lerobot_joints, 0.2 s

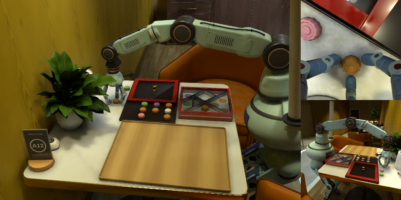R joints -1 64 42 0 64 -99, 662 16 769, 0 0 -100, -18 98 0, 39, tips 0 -28 146, 24 13 147, -24 14 146. Torso joints 230. Base. Camera 93 1235 1538, 26 -82 -50, -96 -29 -2
{"j1.pos": -1.4, "j2.pos": 64.4, "j3.pos": 42.1, "j4.pos": -0.4, "j5.pos": 63.8, "j6.pos": -98.6, "grip.pos": 28, "thumb_x.pos": 0.0, "thumb_y.pos": -27.9, "thumb_z.pos": 146.3, "index_x.pos": 23.8, "index_y.pos": 13.5, "index_z.pos": 146.6, "middle_x.pos": -23.8, "middle_y.pos": 13.9, "middle_z.pos": 146.3, "t1.pos": 230.0, "forward.pos": 0.0, "left.pos": 0.0, "turn_left.pos": 0.0}

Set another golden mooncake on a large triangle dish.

{"j1.pos": -1.4, "j2.pos": 64.3, "j3.pos": 42.3, "j4.pos": -0.4, "j5.pos": 63.7, "j6.pos": -98.6, "grip.pos": 23, "thumb_x.pos": 0.0, "thumb_y.pos": -23.9, "thumb_z.pos": 146.3, "index_x.pos": 18.8, "index_y.pos": 11.5, "index_z.pos": 146.6, "middle_x.pos": -19.8, "middle_y.pos": 11.9, "middle_z.pos": 146.3, "t1.pos": 230.0, "forward.pos": -0.2, "left.pos": 0.1, "turn_left.pos": 0.0}
